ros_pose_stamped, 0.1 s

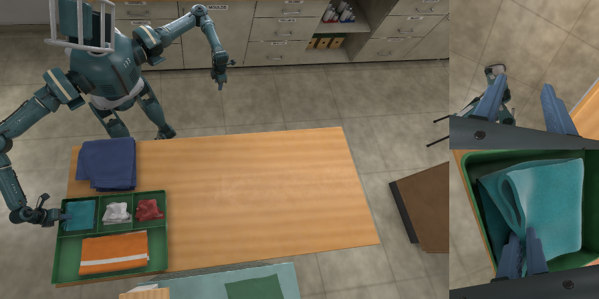R 402 -557 47, 20 35 -91, 45 80 41, 7. L 307 447 175, 1 0 -100, 94 -34 1, 44. Base. Camera 938 -159 1323, -25 30 -92, 64 76 8
right_pose: {position: {x: 0.4021, y: -0.5568, z: 0.0467}, orientation: {x: 0.249, y: 0.946, z: 0.201, w: 0.052}}
right_gripper: {position: 0.0072}
left_pose: {position: {x: 0.3068, y: 0.4475, z: 0.1754}, orientation: {x: 0.817, y: 0.576, z: 0.002, w: 0.002}}
left_gripper: {position: 0.0441}
base: {forward: 0.0000, left: 0.0000, turn_left: 0.000}

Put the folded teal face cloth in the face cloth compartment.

right_pose: {position: {x: 0.4028, y: -0.5572, z: 0.0428}, orientation: {x: 0.254, y: 0.948, z: 0.187, w: 0.050}}
right_gripper: {position: 0.0047}
